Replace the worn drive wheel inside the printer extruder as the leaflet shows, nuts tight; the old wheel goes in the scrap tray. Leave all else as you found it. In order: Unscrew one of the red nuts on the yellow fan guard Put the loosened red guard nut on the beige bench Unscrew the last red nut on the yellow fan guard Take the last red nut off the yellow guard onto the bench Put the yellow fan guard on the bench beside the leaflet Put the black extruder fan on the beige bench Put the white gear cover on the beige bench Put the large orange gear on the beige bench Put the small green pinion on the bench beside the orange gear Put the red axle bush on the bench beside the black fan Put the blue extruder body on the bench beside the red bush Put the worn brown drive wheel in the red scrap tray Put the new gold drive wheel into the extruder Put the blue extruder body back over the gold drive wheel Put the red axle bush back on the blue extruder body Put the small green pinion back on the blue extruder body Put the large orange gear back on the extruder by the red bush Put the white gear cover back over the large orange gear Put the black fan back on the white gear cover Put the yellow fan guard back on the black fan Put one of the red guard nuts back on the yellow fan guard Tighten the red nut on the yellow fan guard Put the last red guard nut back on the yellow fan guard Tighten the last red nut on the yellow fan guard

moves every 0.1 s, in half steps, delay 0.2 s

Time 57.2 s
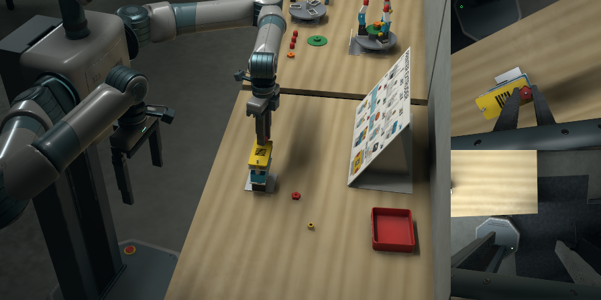C539 R440739527500600500461500408128e381697469 L513795635500600500538500592025e519728717

L501500496502358500500
L501500496502358500500
L501500496502358500500e496504509
L501500496502358500500
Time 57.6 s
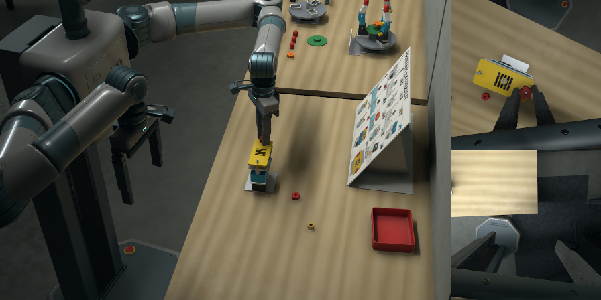C539 R440739527500600500461500408128e381696469 L513795635500600500457500590025e519729717

L501500496502358500500
L501500496502358500500e497500514
L501500496502360500500
L501500496502360500500
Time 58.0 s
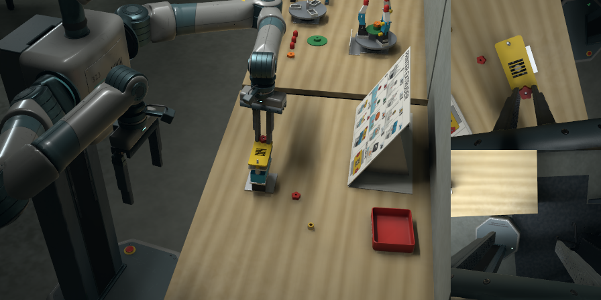C539 R440739527500600500461500408128e381696469 L513795635500600500404500528025e518730717

L501500496502358500500
L501500496500358500500
L501500496500358500500e494502517
L501500496500358500500
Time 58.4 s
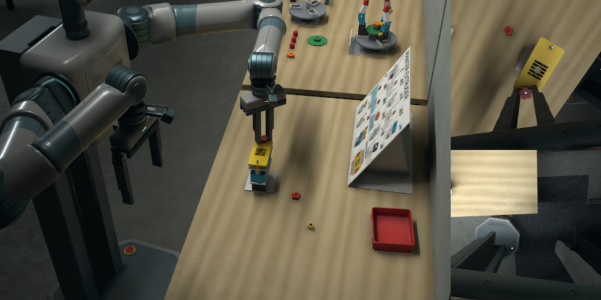C539 R440739527500600500461500408128e381697469 L513795635500600500414500448025e519731716

L501500496500358500500
L501500496500358500500
L501500496500358500500
L501500496502358500500e495504513
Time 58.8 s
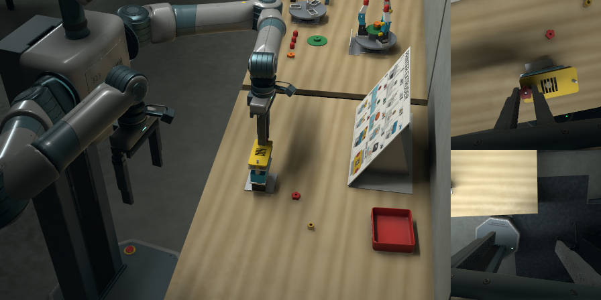C539 R440739527500600500461500408128e381697469 L513795635500600500481500402025e518731716

L500500498502360500500
L500500498502360500500
L500500498502388500500
L500500498502432500500
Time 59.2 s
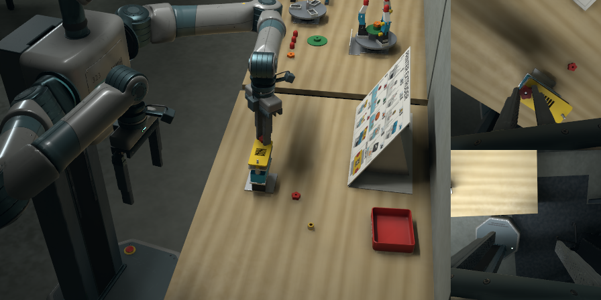C539 R440739527500600500461500408128e381696469 L513795634500600500560500420025e518733717

hold
hold
hold
hold
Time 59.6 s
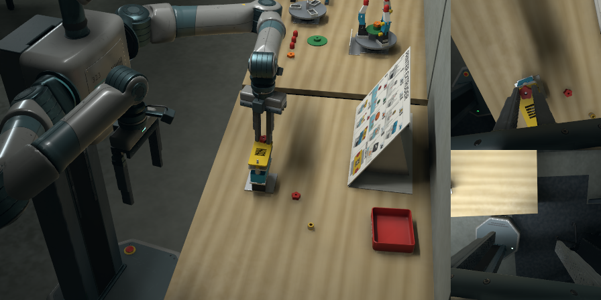C539 R440739527500600500461500408128e381696469 L513795634500600500591500459025e518734717

hold
hold
L498498498
hold
hold
L498498498502500500515
L498498498502500500514
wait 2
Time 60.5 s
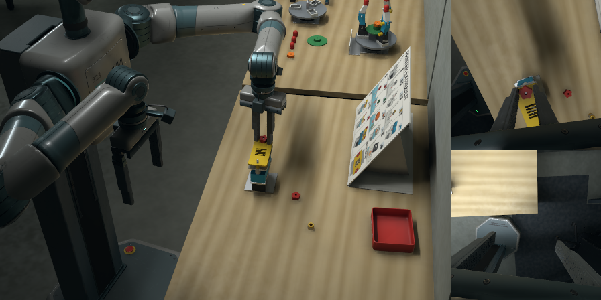C539 R440739527500600500461500408128e381696469 L512795635500600500591500459040e518734717

L502504498500510500500
L502504498500550500500
L502502498500594500500e496488518
L501502496500626502500
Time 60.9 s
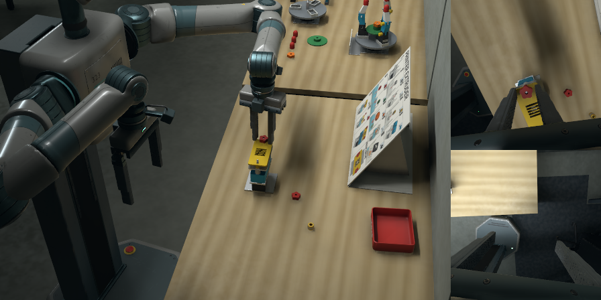C539 R439739527500600500461500408128e381696469 L512794634500600500591500458039e518734716

L501500496500636502500
L501502496500640500500
L502502498500640500500
L502502498500640500500
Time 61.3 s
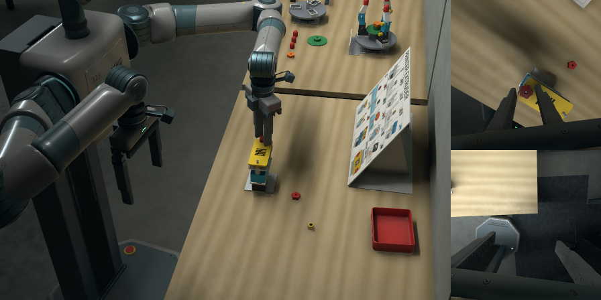C539 R439739527500600500461500408128e381697469 L512795634499600500540500408039e518732717

L500502498500640500500e497486516
L501502496500640500500
L501502496500640500500
L501500496500640500500
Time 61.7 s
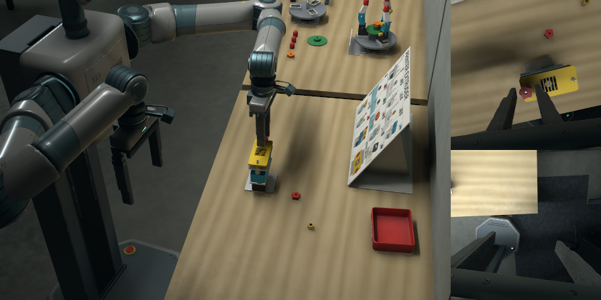C539 R440739527500600500461500408128e381697469 L512795635500600500459500409039e518732717

L500502498500640500500
L500502498500642500500
L502502498500642500500e495492513
L503502497500640500500
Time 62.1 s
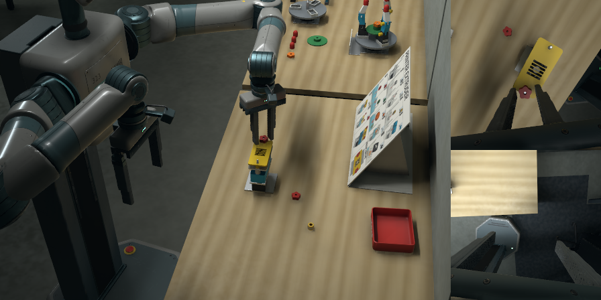C539 R440739527500600500461500408128e381697469 L512795634500600500409500458039e519730717

L503502497500640500500
L501502496500640500500
L500502498500640500500
L500502498500640500500e497488516
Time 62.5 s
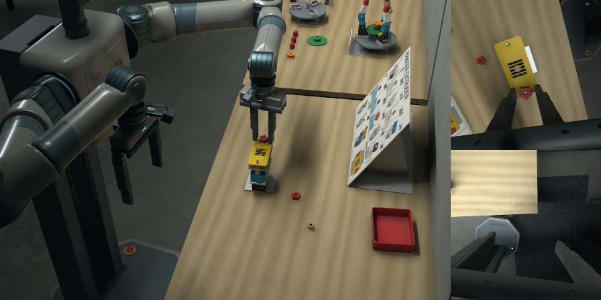C539 R439739527500600500461500408128e381696469 L512795635500600500413500549039e519729717

L500502498500640500500
L501502496500640500500
L501500496500640502500
L500502498500640502500
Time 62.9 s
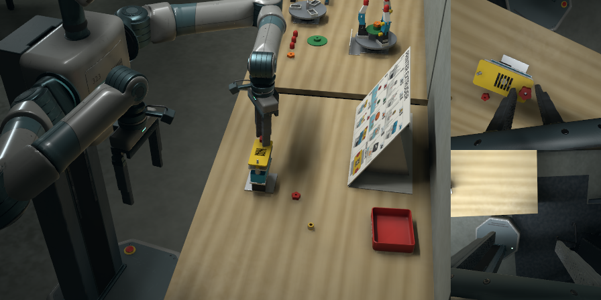C539 R440739527500600500461500408128e381697469 L512795635500600500477500597039e519728717

L502502498500640500500e495490515
L502502498500640500500
L503502497500642500500
L501502496500638502500
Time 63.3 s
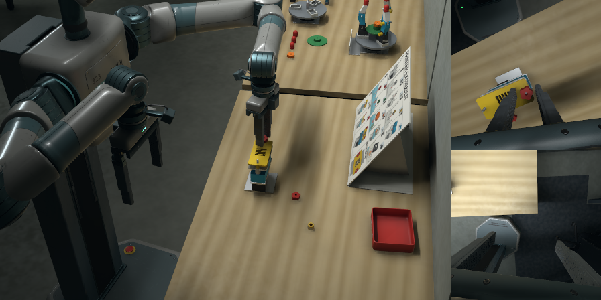C539 R440739527500600500461500408128e381697469 L512795635500600500556500583039e519728717

L501502496500604502500
L501502496500558500500
hold
hold
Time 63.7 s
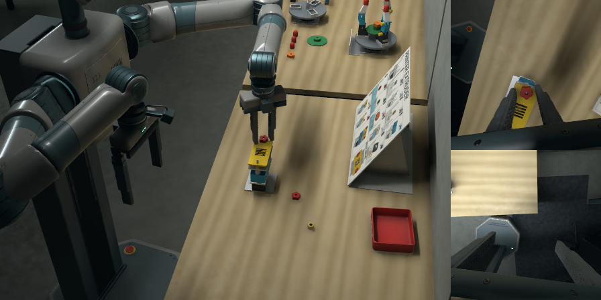C539 R440739527500600500461500408128e381697469 L512795635499600501597500525039e519726716

hold
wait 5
L502502498500500500475
hold
hold
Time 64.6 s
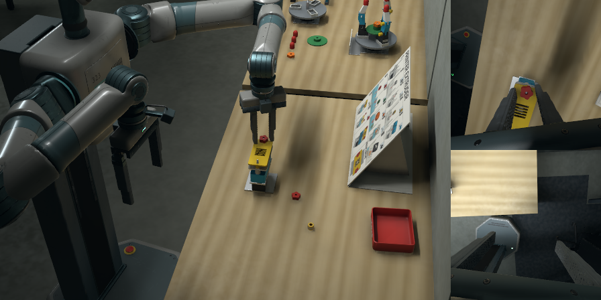C539 R440739527500600500461500408128e381697469 L512795634500600501598500521039e519727716

hold
L501502496500484502500
L501502496500440502500
L501502496500398500500
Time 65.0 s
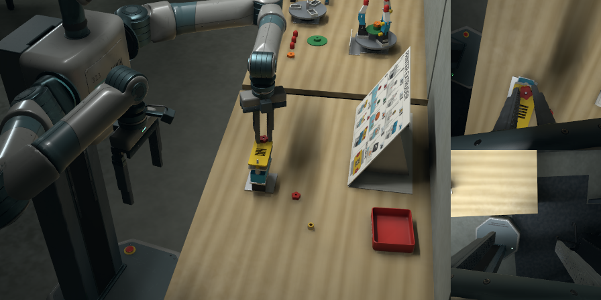C539 R440739527500600500461500408128e381697469 L513795635500600500598500521025e519726716

L501502496500370500500e495504515
L501502496500362500500
L501502496500360500500
L501502496500360500500e495504515
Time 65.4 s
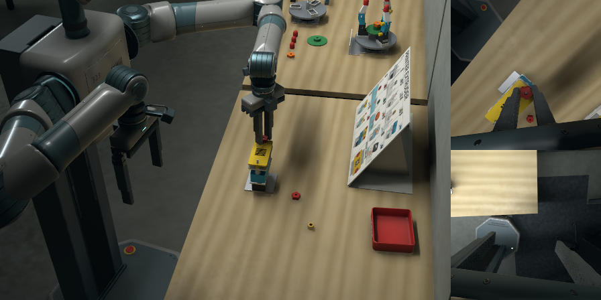C539 R440739527500600500461500408128e381696469 L513795635500600500578500563025e519727716

L501502496500360500500
L501504496500360500500
L501504496500360500500
L501504496500360500500e495504515
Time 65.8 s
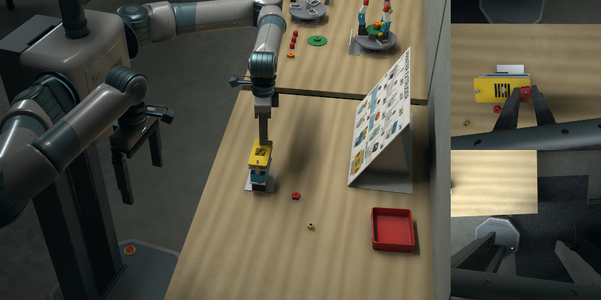C539 R440739527500600500461500408128e381696469 L513795635500600500496500600025e519728717

L501504496500360500500
L501504496500360500500
L503504497500360500500
L503504497500360500500e495502515
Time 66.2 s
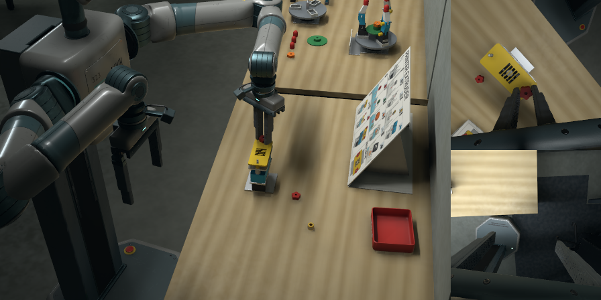C539 R440739527500600500461500408128e381696469 L513795634500600500431500572025e519729717

L503504497502360500500
L503504497502360500500
L503504497502360500500
L503504497500358500500
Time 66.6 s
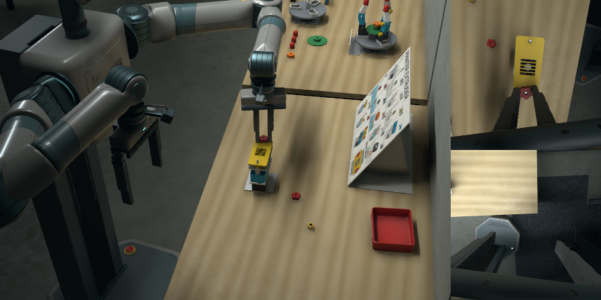C539 R439739527500600500461500408128e381697469 L513795634500600500401500488025e518730717

L503504497500358500500
L503504497500360500500e494504517
L503504497500360500500
L503504497500360500500
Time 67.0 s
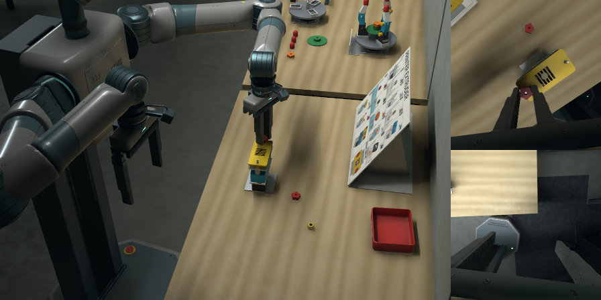C539 R439739527500600500461500408128e381697469 L513795635500600500442500418025e518731717

L503504497500360500500
L503504497500360500500
L503504497500360500500e495504515
L503504497500360500500
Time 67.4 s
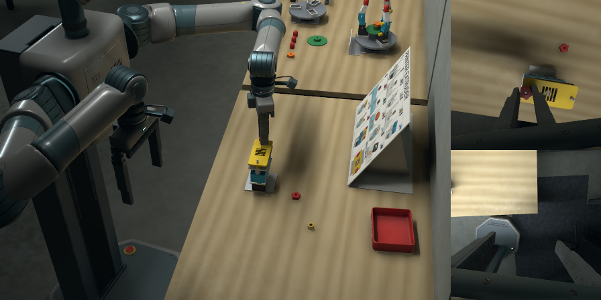C539 R439739527500600500461500408128e381696469 L513794635500600500520500402025e518732717

L503504497500366500500
L503504497500404502500
hold
hold
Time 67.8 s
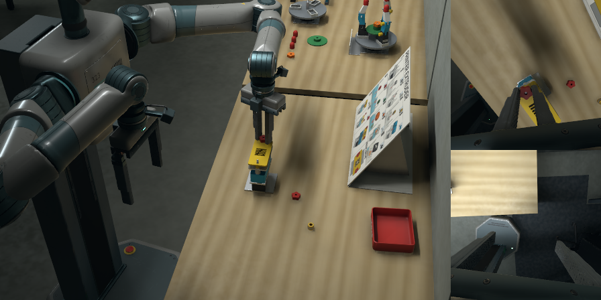C539 R439739527500600500461500408128e381696469 L513794635500600500585500447025e518733717

hold
hold
L503504497500500500515
L503504497500500500514
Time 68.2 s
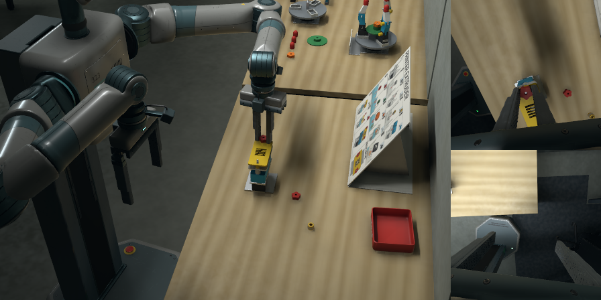C539 R439739527500600500461500408128e381696469 L513794635500600500591500459025e518734717

hold
hold
L500502498500508500500
L500502498500546500500
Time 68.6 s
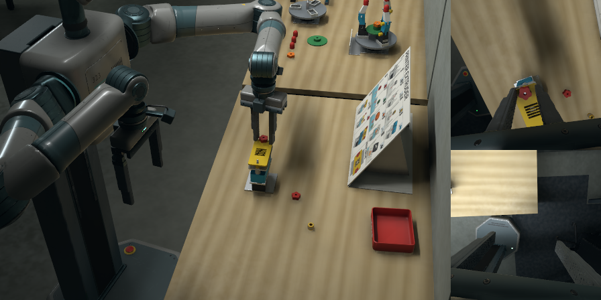C539 R440739527500600500461500408128e381696469 L513795634500600500591500459039e518734717

L500502498500590500500
L500502498502624500500e497490514
L501502496502638500500
L501502496500640500500
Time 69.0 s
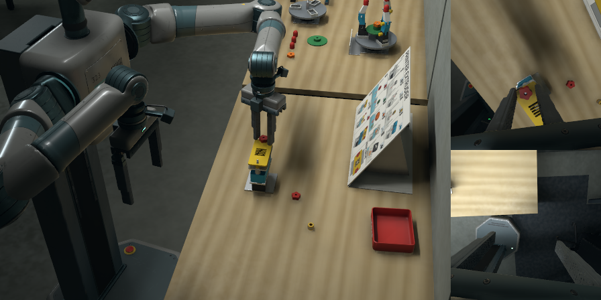C539 R439739527500600500461500408128e381696469 L513795634500600499580500440039e518734717

L503502497500640500500
L502502498500640500500e496488518
L502502498500640500500
L500502498500640500500
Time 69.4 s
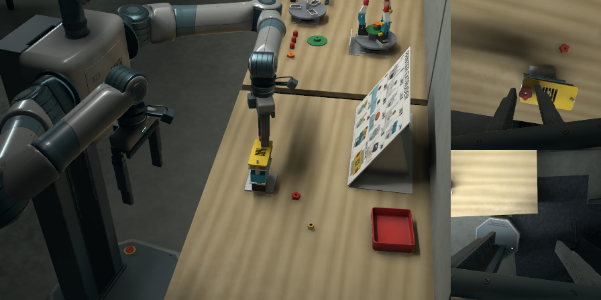C539 R440739527500600500461500408128e381696469 L513795634500600500501500400039e518733717

L501502496500640500500
L501502496500640500500
L501502496500640500500
L500502498500642500500e497486516
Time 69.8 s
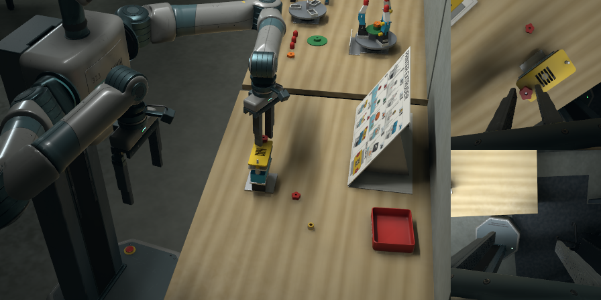C539 R440739527500600500461500408128e381697469 L513795635500600500427499432039e518731717

L502502498500642500500
L502500498500640500500
L501500496500640500500
L501502496500640500500
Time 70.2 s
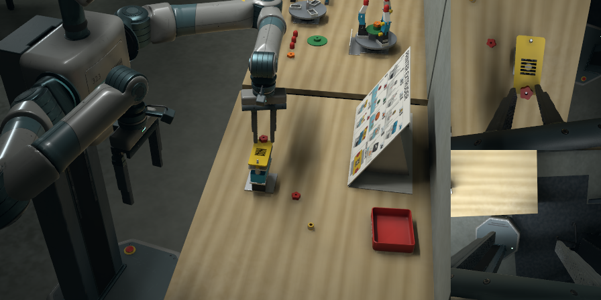C539 R440739527500600500461500408128e381697469 L513795635499600500400499508039e519730717

L501502496500640500500
L500502498500640500500e495494513
L500502498498640500500
L500502498498640500500
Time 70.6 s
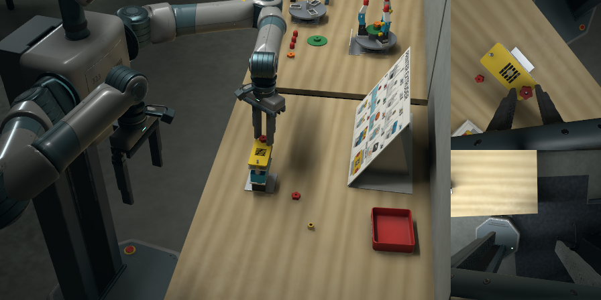C539 R440739527500600500461500408128e381697469 L513795634499600500438499579039e519729717

L501504496498640500500e495492513
L503502497500640500500
L503502497500642500500
L502502498500642500500
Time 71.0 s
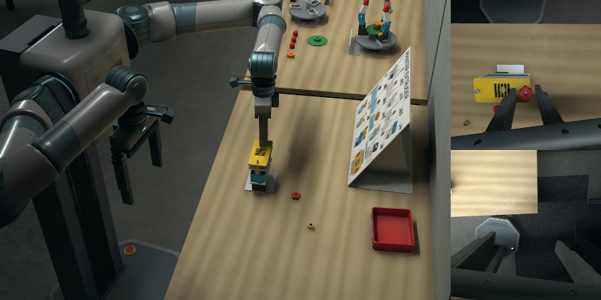C539 R439739527500600500461500408128e381697469 L513795635500600500516500599039e519728717

L500502498500640500500
L500502498500638500500e495494513
L501502496500608500500
L501502496
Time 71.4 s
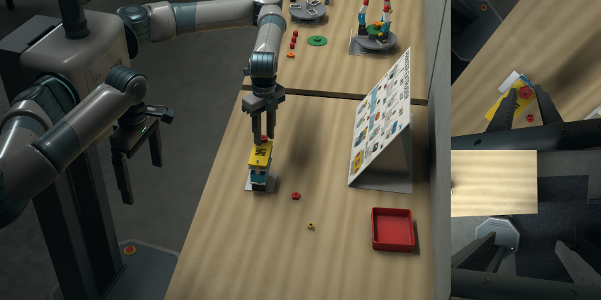C539 R440739527500600500461500408128e381697469 L513795635500600500584500554039e519727717

L501504496500524500500
hold
hold
hold
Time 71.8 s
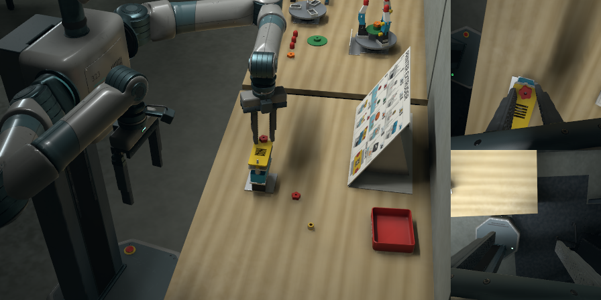C539 R440739527500600500461500408128e381696469 L513795634500600500598500520039e519727717

L500500498500500500475
hold
hold
hold
L503502497500486500500
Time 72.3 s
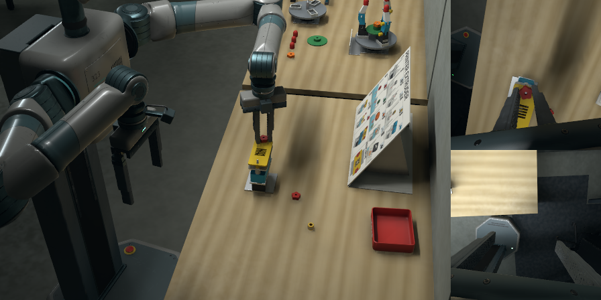C539 R440739527500600500461500408128e381696469 L513795634500600500598500519025e519727717

L503500497500444500500
L503500497500400500500
L503500497500372500500
L503500497500362500500
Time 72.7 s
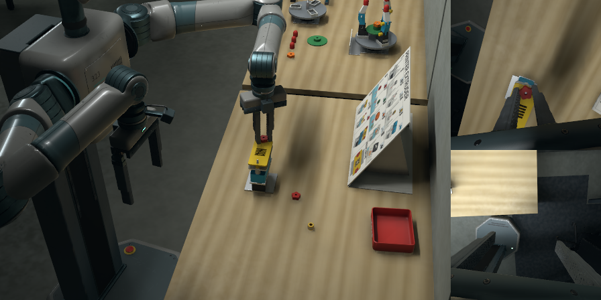C539 R439739527500600500461500408128e381696469 L513795634500600500593500536025e519727717

L502500498500360500500e494500517
L502500498500360500500
L502500498500360500500
L503500497500360500500
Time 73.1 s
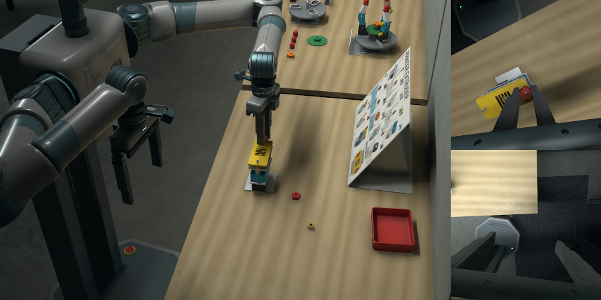C539 R440739527500600500461500408128e381696469 L513795634500600500539500592025e518728717

L503500497500358500500
L503500497500358500500
L503500497500358500500e495502513
L503500497500360500500
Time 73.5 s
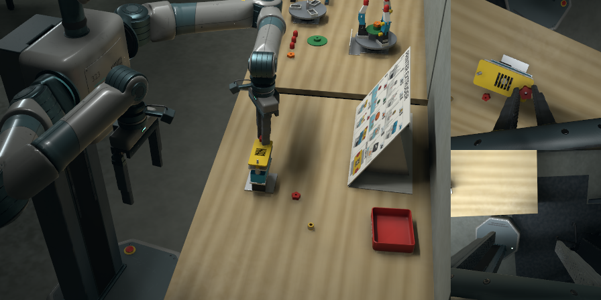C539 R439739527500600500461500408128e381696469 L513795635500600500458500591025e518729717

L503500497500360500500
L503500497500360500500
L503500497500360500500
L503500497500358500500e495502515
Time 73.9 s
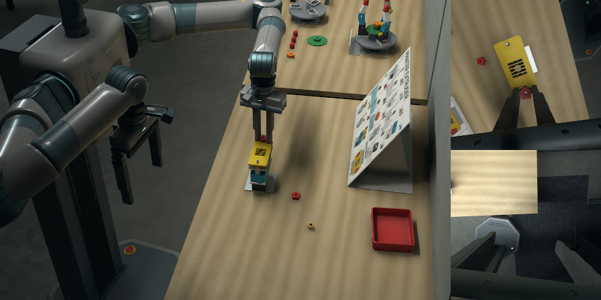C539 R439739527500600500461500408128e381696469 L513795635500600500405500531025e518730717

L503500497500358500500
L503500497500358500500
L503500497500360500500
L503500497500360500500
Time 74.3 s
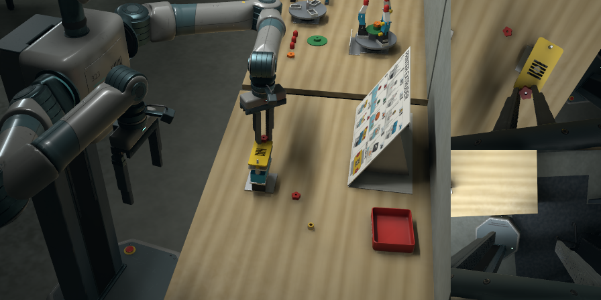C539 R440739527500600500461500408128e381696469 L513795635500600500413500450025e518732717

L503500497500360500500e495504515
L503500497500358500500
L503500497500358500500
L503500497500358500500
